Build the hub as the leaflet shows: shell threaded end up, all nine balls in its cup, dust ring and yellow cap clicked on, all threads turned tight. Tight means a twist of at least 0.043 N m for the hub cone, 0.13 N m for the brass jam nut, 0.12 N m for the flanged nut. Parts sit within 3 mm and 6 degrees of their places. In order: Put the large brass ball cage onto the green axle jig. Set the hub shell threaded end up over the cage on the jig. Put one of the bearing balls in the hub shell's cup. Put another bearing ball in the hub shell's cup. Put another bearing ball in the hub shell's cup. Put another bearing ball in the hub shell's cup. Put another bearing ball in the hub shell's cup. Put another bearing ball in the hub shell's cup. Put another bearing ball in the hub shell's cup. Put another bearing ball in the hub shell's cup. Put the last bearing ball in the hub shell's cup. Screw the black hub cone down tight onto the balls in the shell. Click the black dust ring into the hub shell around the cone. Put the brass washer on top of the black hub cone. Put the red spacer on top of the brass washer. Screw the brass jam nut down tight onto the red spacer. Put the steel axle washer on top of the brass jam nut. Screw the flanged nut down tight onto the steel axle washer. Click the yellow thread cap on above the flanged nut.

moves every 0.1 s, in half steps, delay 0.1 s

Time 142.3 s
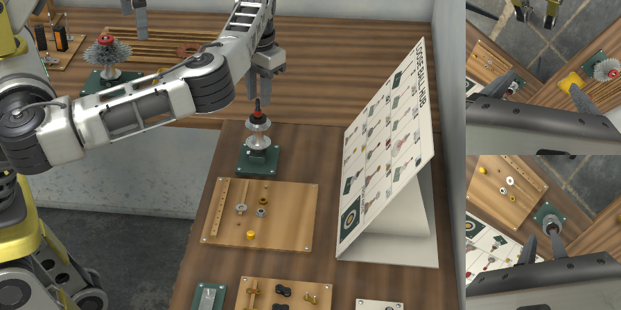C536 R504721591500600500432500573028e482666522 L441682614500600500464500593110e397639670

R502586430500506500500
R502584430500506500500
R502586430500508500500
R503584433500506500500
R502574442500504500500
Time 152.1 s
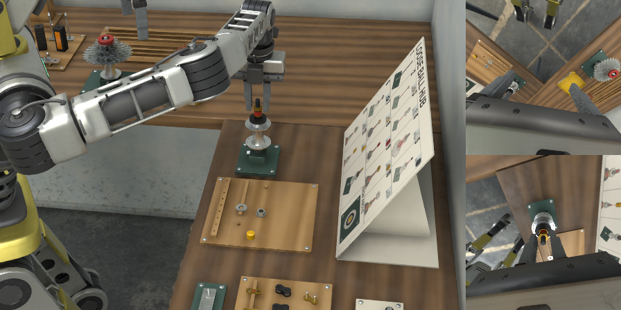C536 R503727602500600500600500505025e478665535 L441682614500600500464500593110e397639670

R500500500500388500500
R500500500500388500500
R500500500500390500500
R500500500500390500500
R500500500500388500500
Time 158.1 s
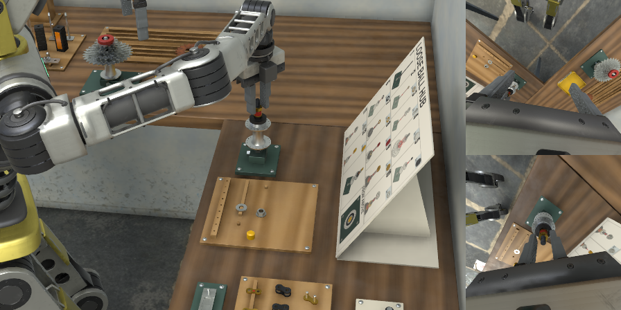C536 R503727602500600500572500569026e478666534 L441683614500600500464500593110e397639670

R500500500500388500500
R500500500500388500500
R500502500500390500500
R500502500500400500500
R500500500500420500485
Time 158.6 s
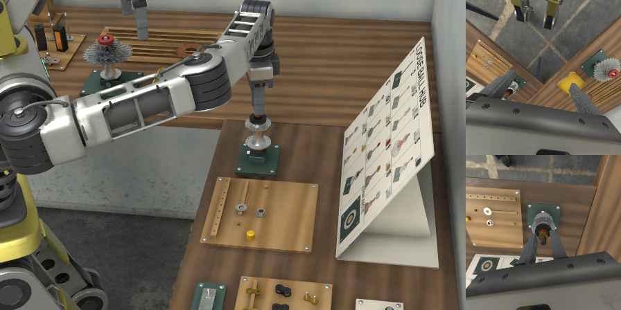C536 R503728602500600500469500595026e479669534 L441682614500600500464500593110e397639670

R500500500500484500500
R500500500499552502500
R500500500500592500500
R500500500500606500500e497486501
R500500500500610500494
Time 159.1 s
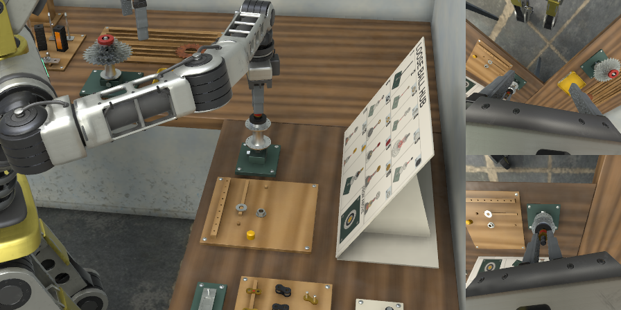C536 R503728602500600500501500600016e479669534 L441682614500600500464500593110e397639670

R500500500500612500500
R500500500500612500500
R500500500500612500500
R500500500500610500500
R500500500500610500500
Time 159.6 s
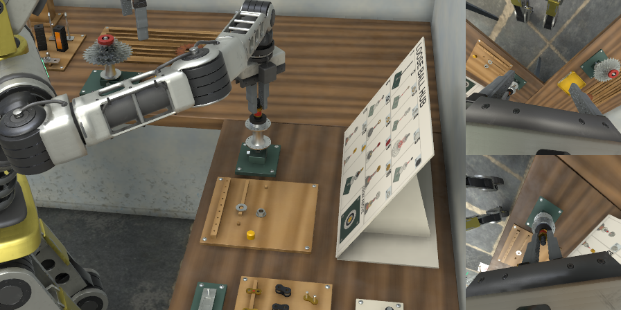C536 R503728602500600500592500540016e478666534 L441682614500600500464500593110e397639670

R500500500500612500500
R500500500500612500500
R500500500500612500500e497486505
R500500500500612500500
R500500500500610500500
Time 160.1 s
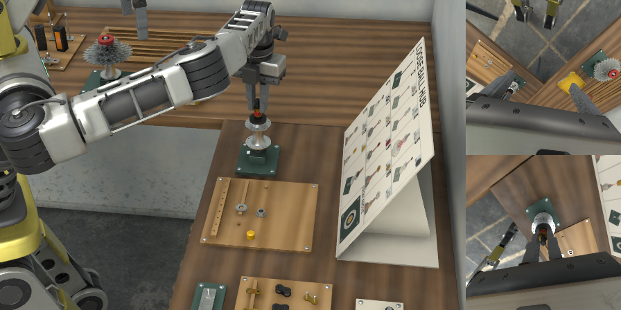C536 R503728602500600500580500441016e478663535 L441682614500600500464500593110e397639670

R500500500500610500500
R500500500500612500500
R500500500499612502500
R500500500499612502500
R500500500500610500500
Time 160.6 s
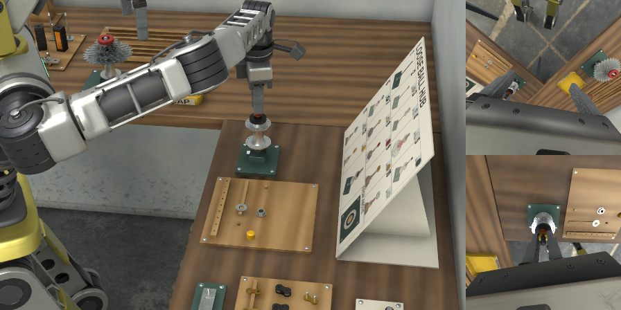C536 R503728602500600500500500400016e477661535 L441682614500600500464500593110e397639670

R500500500498610499500e491482509
R500500500498612499500
R500500500500612500500
R500500500500610500500
R500500500500600500500
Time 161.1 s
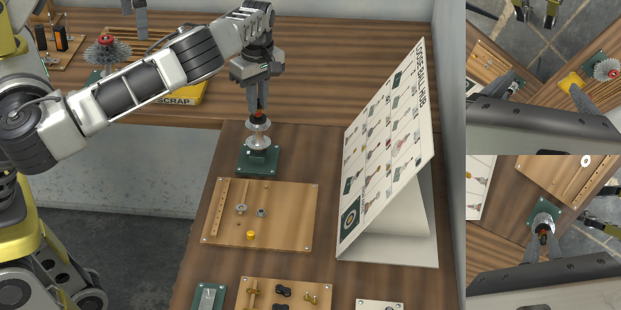C536 R503728602500600500414500450016e475658537 L441682614500600500464500593110e397639670

R500500500500586500500
R500500500500552500500
hold
hold
hold
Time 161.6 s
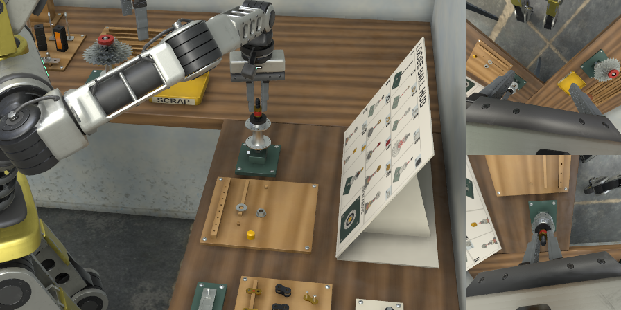C536 R503728602500600500400500498016e474656538 L441682614500600500464500593110e397639670

R500500500500464500510
R500500500500426500500
R500500500500404500500
R500500500500394500500
R501500498500390500500
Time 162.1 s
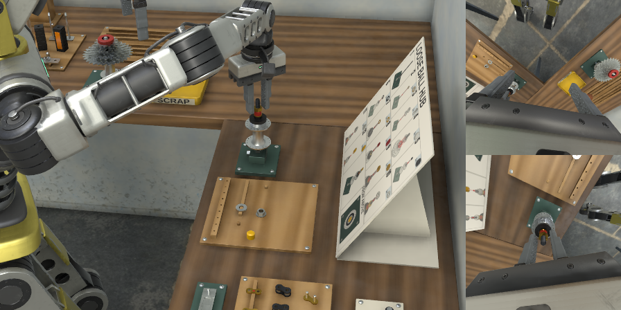C536 R503728602500600500422500437026e476658537 L441682614500600500464500593110e397639670

R501500498500390500500
R500500500500390500500
R499500502500388500500
R500500500500388500500e503506499
R500500500500388500500
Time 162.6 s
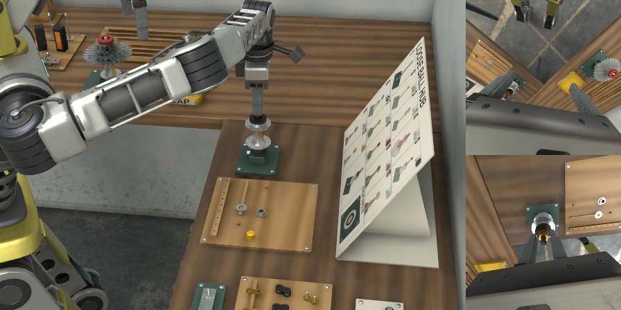C536 R503728602500600500515500401026e477661536 L441682614500600500464500593110e397639670

R500500500500390500500
R500500500500390500500
R500500500500388500500
R500500500500388500500
R500500500502390501500
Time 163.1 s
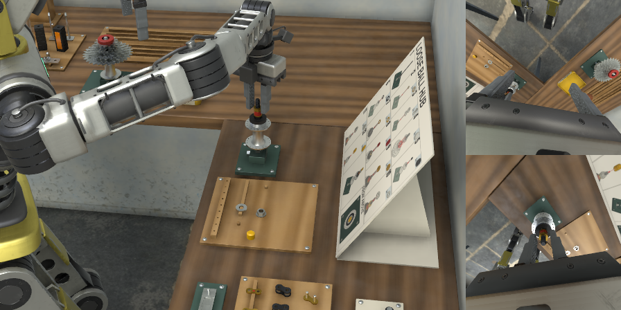C536 R503728602500600500589500454026e478664535 L441682614500600500464500593110e397639670

R500500500500390500500
R500500500500388500500
R500500500500388500500
R500500500500390500500
R500500500500388500500e500502500
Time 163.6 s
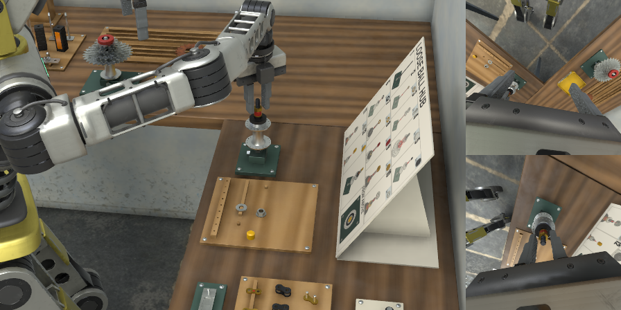C536 R503728602500600500585500553026e479667534 L441682614500600500464500593110e397639670

R500500500500388500500
R500500500500390500500
R500502500500390500500
R500502500500390500500
R500500500500398500500
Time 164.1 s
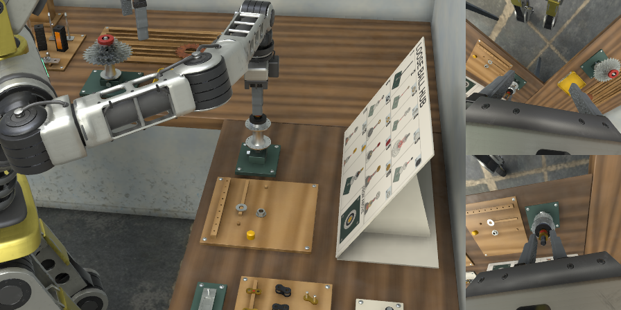C536 R503728602500600500487500599026e479669534 L441682614500600500464500593110e397639670

R500500500500420500485
R500500500500486500500
R500500500499552502500
R500500500499590502500
R500500500500606500494e498490499
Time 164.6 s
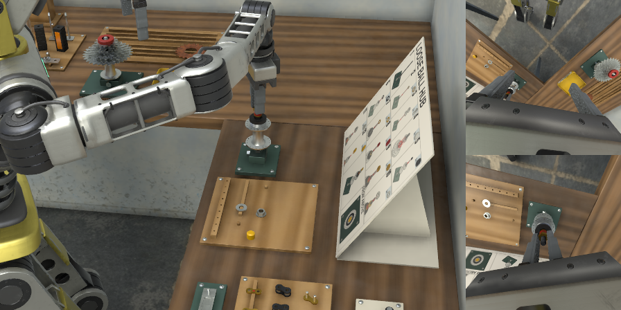C536 R503728602500600500481500598016e479669534 L441682614500600500464500593110e397639670

R500500500500612500500
R500500500500612500500
R500500500498610499500
R500500500498610499500
R500500500500612500500
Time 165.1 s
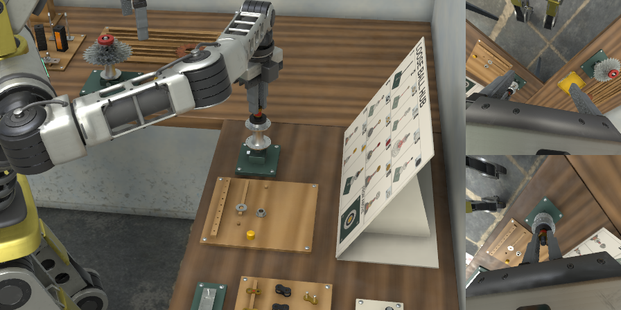C536 R503728602500600500581500558016e479667534 L441682614500600500464500593110e397639670

R500500500500612500500e496484503
R500500500500610500500
R500500500500610500500
R500500500500612500500
R500500500500612500500
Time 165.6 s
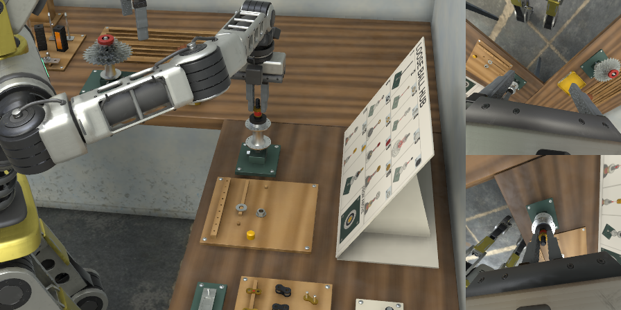C536 R503728602500600500591500459016e478664535 L441682614500600500464500593110e397639670

R500500500500612500500
R500500500500612500500
R500500500500610500500
R500500500500610500500
R500500500500612500500
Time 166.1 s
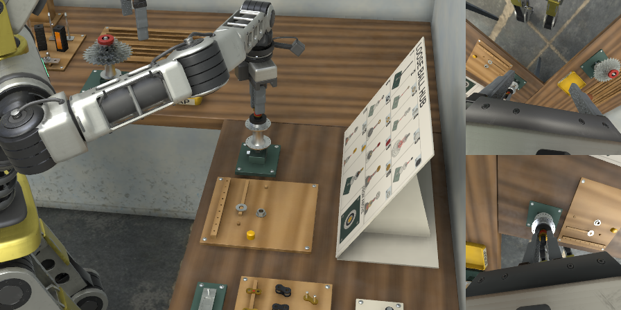C536 R503728602500600500511500401016e477662535 L441682614500600500464500593110e397639670

R500500500499612502500e492484510
R500500500499612502500
R500500500500612500500
R500500500498610499500
R500500500498608499500
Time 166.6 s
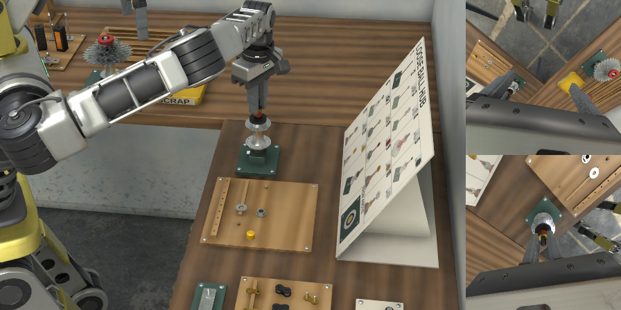C536 R503728602500600500419500441016e475658537 L441682614500600500464500593110e397639670

R500500500500600500500
R500500500500586500500
R500500500500552500500
hold
hold
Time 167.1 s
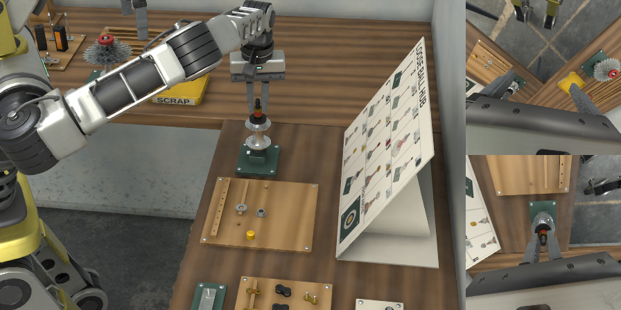C536 R503728602500600500400500498016e474656538 L441682614500600500464500593110e397639670

R500500500500500500500
R500500500500500500510
hold
hold
hold
R500500500500494500500
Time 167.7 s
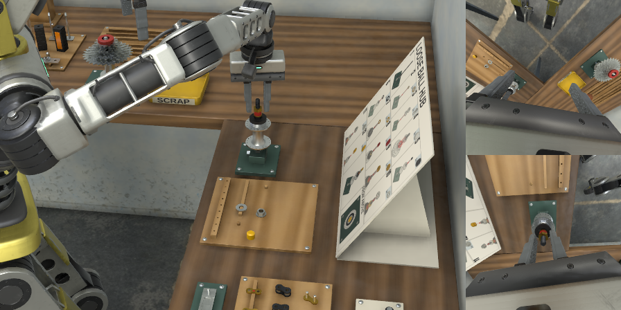C536 R503728602500600500400500498026e474656538 L441682614500600500464500593110e397639670

R500500500500464500500
R500500500500430500500
R500500500500406500500
R500500500500396500500
R500500500500390500500
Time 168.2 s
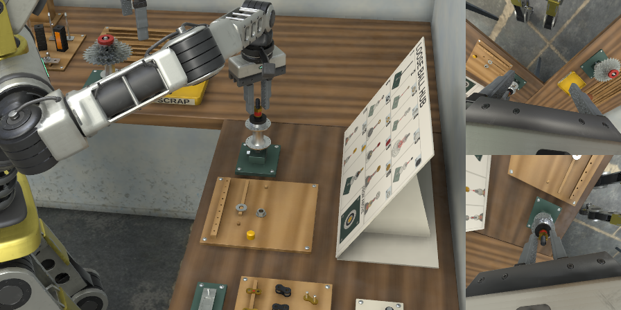C536 R503728602500600500416500446026e475658537 L441682614500600500464500593110e397639670

R500500500500388500500
R501500498500390500500
R500500500500390500500
R500500500500388500500
R500500500500388500500
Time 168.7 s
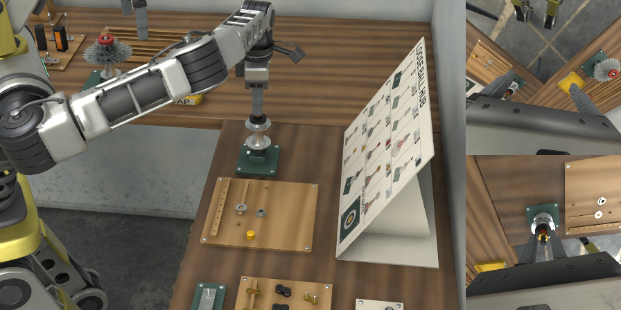C536 R503728602500600500515500401026e477662535 L441682614500600500464500593110e397639670

R500500500500390500500e501504498
R500500500500390500500
R500500500500388500500
R500500500500388500500
R500500500502388501500
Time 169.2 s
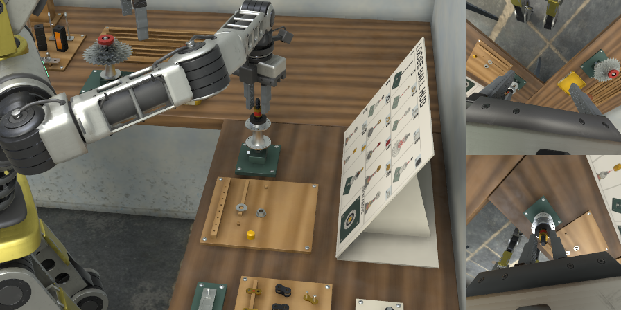C536 R503728602500600500589500454026e478664535 L441682614500600500464500593110e397639670

R500500500500390500500
R500500500500390500500
R499500502500388500500
R500500500500388500500
R500500500500390500500
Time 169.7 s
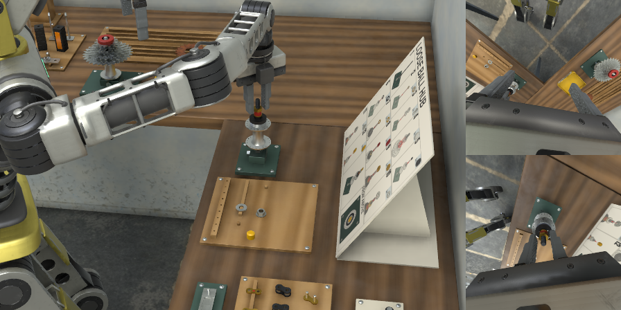C536 R503728602500600500585500553026e479667534 L441682614500600500464500593110e397639670

R500500500500390500500
R502500501500388500500e500502500
R500502500500388500500
R500502500500390500500
R500502500500400500500
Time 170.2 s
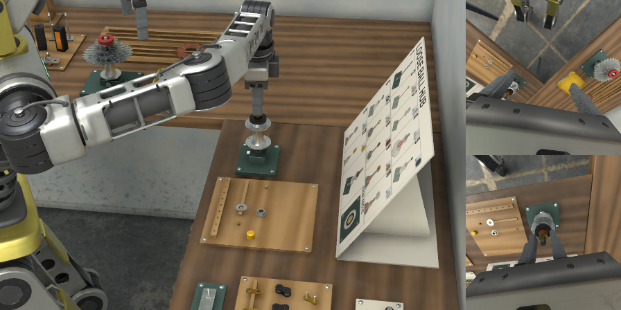C536 R503728602500600500497500600026e479668534 L441682614500600500464500593110e397639670

R500500500500416500500
R500500500500448500500
hold
hold
R500500500500500500483
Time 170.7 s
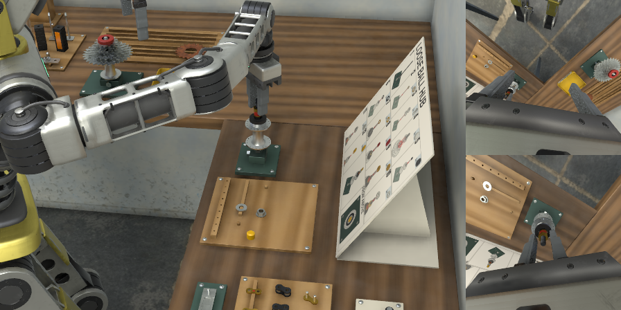C536 R503728602500600500448500586026e479670534 L441682614500600500464500593110e397639670

hold
hold
hold
R500500500500506500500
R500500500500532500500
R500500500500560500500
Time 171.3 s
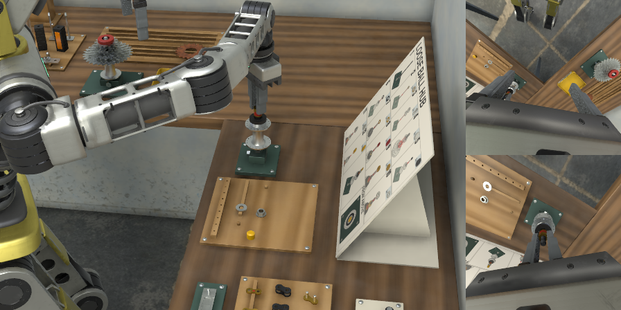C536 R503728602500600500452500588016e479670534 L441682614500600500464500593110e397639670

R500500500500586500500
R500500500500602500500
R500500500500610500500e498488503
R500500500500612500500
R500500500500612500500
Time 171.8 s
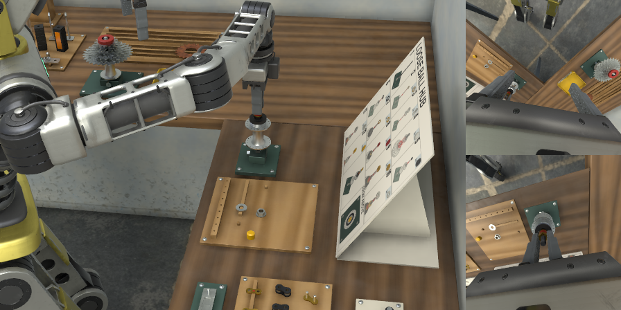C536 R503728602500600500537500593016e479667534 L441682614500600500464500593110e397639670

R500500500500610500500
R500500500500610500500
R500500500500612500500
R500500500500612500500
R500500500500612500500e495484504
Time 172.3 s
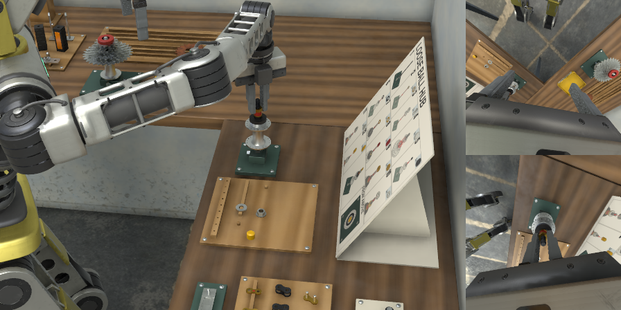C536 R503728602500600500597500525016e479666534 L441682614500600500464500593110e397639670

R500500500500612500500
R500500500500610500500
R502500501500610500500
R502500501500612500500
R502500501500612500500
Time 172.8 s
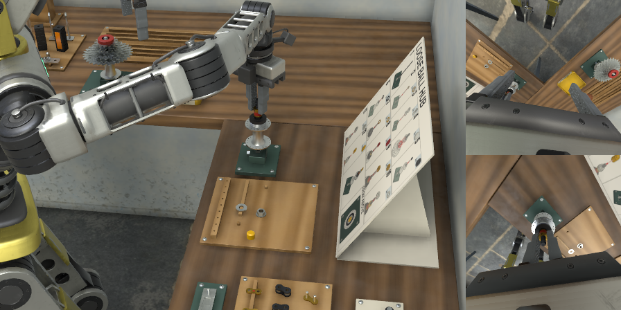C536 R503728602500600500571500429016e478663535 L441682614500600500464500593110e397639670

R502500501500612500500
R502500501500614500500
R500500500500614500500
R500500500498612499500
R500500500498610499500
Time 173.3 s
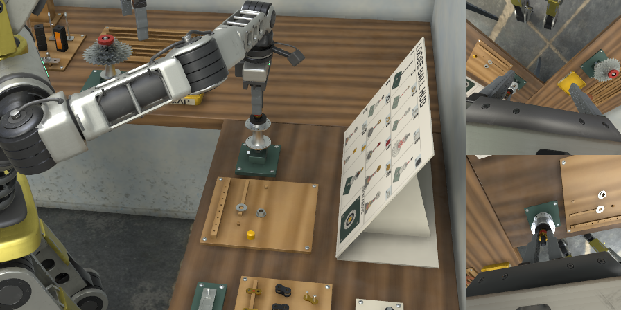C536 R503728602500600500465500406016e477660536 L441682614500600500464500593110e397639670

R500500500500598500500
R500500500500580500500e494486503
R500500500500548500500
hold
hold
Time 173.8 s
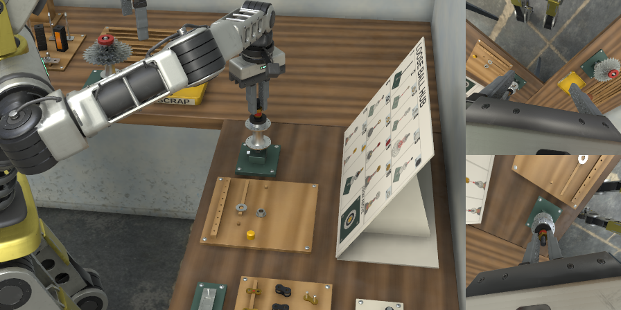C536 R503728602500600500415500448016e476658537 L441682614500600500464500593110e397639670

hold
R500500500500546500500
R500500500500582500500
R500500500500562500500
hold
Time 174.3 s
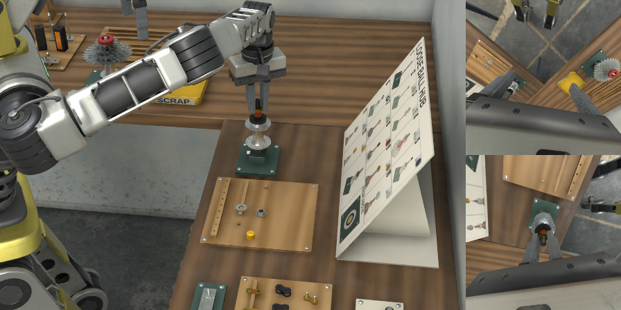C536 R503728602500600500402500480017e475657537 L441682614500600500464500593110e397639670

hold
R500500500500504500500
hold
R500500500500504500510
R500500500500504500508
hold
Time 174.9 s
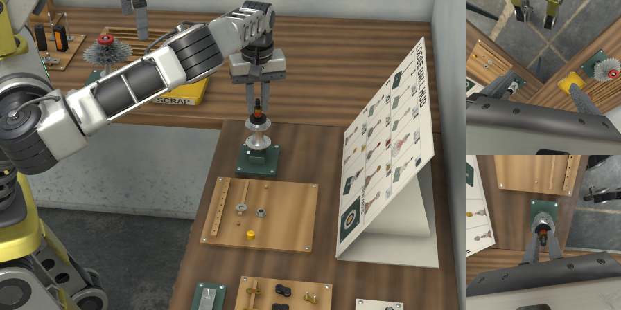C536 R503728602500600500401500484019e475657537 L441682614500600500464500593110e397639670

hold
R501498498
R501484494
R502466485
R503446470
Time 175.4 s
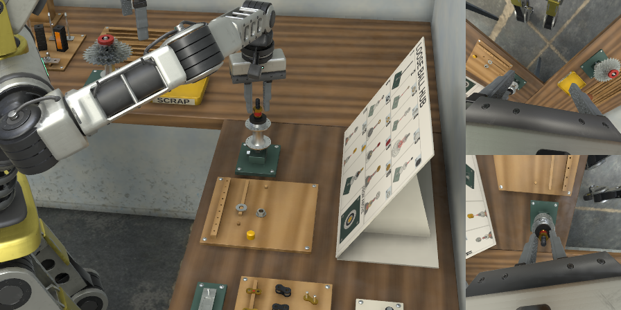C536 R503727601500600500401500485025e475656537 L441682614500600500464500593110e397639670

R501440453499498502509
R494476437
R484524425500498500500
R481558423
R481572428500498500500
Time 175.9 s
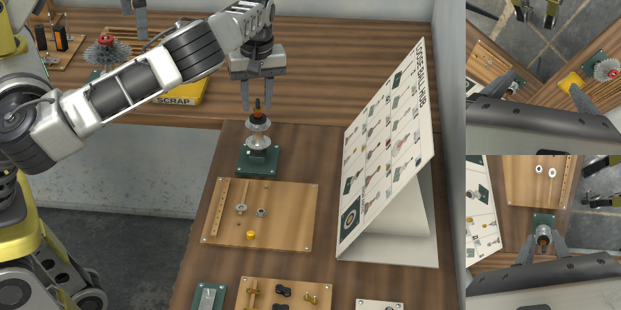C536 R502720587500600500401500484034e476648522 L441682614500600500464500593110e397639670

R480578432
R479578434499498502500
R479578434e506516460
R481576435500498500500e505518462
R484566443e508532456
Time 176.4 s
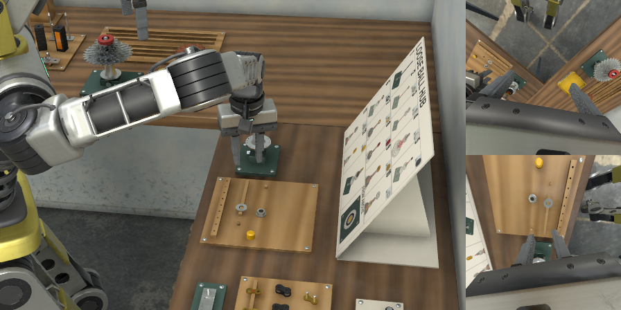C536 R496743567500600500402500482034e479653505 L441682614500600500464500593110e397639670

R485556453e509546455
R490542469e508542470
R494528483e505530482
R498514492e502514492
Re500504496
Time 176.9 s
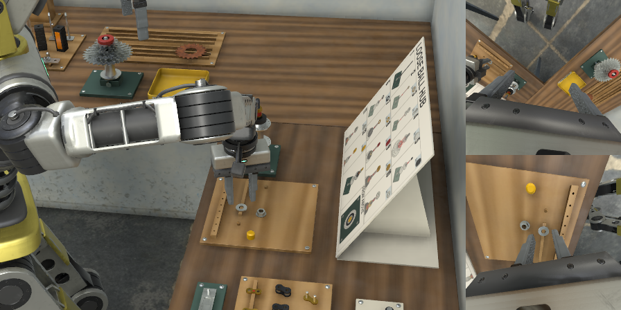C536 R493754558500600500402500482034e481661497 L441682614500600500464500593110e397639670

hold
hold
R500508500
R500518500e504522500
R502518501e505528496
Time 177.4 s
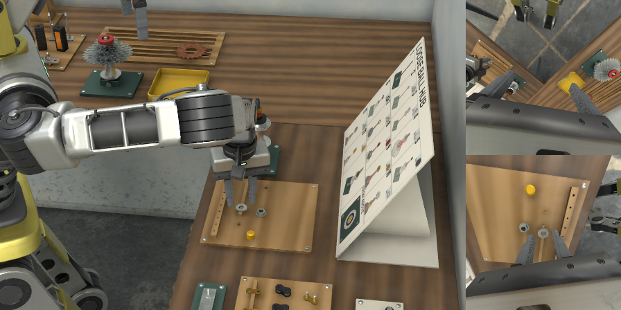C536 R493756557500600500402500482034e481662497 L441682614500600500464500593110e397639670

R500514500e503520495
R500508500
hold
hold
R500500500500500500485
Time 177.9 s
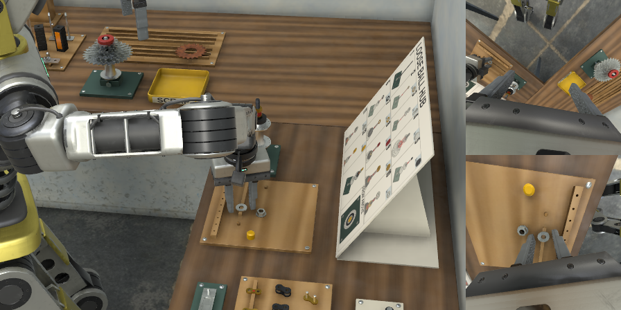C536 R493759557500600500402500482034e482667496 L441682614500600500464500593110e397639670

hold
hold
hold
hold
hold
R502486508500496500500
